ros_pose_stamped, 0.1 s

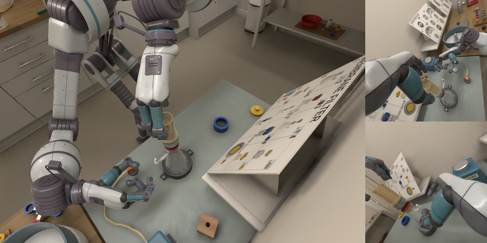R 593 -526 976, 25 93 -26, 97 -26 1, 28, tips 24 24 133, 25 91 135, 8 54 92. L 613 -422 1133, 3 0 -100, -41 91 -1, 77, tips 21 -9 153, 30 -107 154, 6 -107 155. Camera 848 -641 1525, -37 47 -80, 86 51 -9
right_pose: {position: {x: 0.5931, y: -0.5257, z: 0.9758}, orientation: {x: -0.630, y: -0.484, z: -0.484, w: 0.368}}
right_gripper: {position: 0.0280}
right_thumb: {thumb_x: 0.0238, thumb_y: 0.0244, thumb_z: 0.1334}
right_index: {index_x: 0.0246, index_y: 0.0914, index_z: 0.1349}
right_middle: {middle_x: 0.0084, middle_y: 0.0541, middle_z: 0.0925}
left_pose: {position: {x: 0.6131, y: -0.4221, z: 1.1330}, orientation: {x: -0.211, y: 0.977, z: -0.004, w: 0.016}}
left_gripper: {position: 0.0772}
left_thumb: {thumb_x: 0.0210, thumb_y: -0.0094, thumb_z: 0.1533}
left_index: {index_x: 0.0299, index_y: -0.1072, index_z: 0.1545}
left_middle: {middle_x: 0.0055, middle_y: -0.1069, middle_z: 0.1548}

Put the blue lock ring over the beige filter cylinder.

right_pose: {position: {x: 0.5942, y: -0.5218, z: 0.9743}, orientation: {x: -0.629, y: -0.484, z: -0.484, w: 0.368}}
right_gripper: {position: 0.0286}
right_thumb: {thumb_x: 0.0238, thumb_y: 0.0241, thumb_z: 0.1335}
right_index: {index_x: 0.0245, index_y: 0.0914, index_z: 0.1348}
right_middle: {middle_x: 0.0084, middle_y: 0.0542, middle_z: 0.0926}
left_pose: {position: {x: 0.6172, y: -0.4074, z: 1.1615}, orientation: {x: -0.210, y: 0.978, z: -0.003, w: 0.016}}
left_gripper: {position: 0.0796}
left_thumb: {thumb_x: 0.0210, thumb_y: -0.0087, thumb_z: 0.1533}
left_index: {index_x: 0.0299, index_y: -0.1076, index_z: 0.1544}
left_middle: {middle_x: 0.0056, middle_y: -0.1073, middle_z: 0.1548}
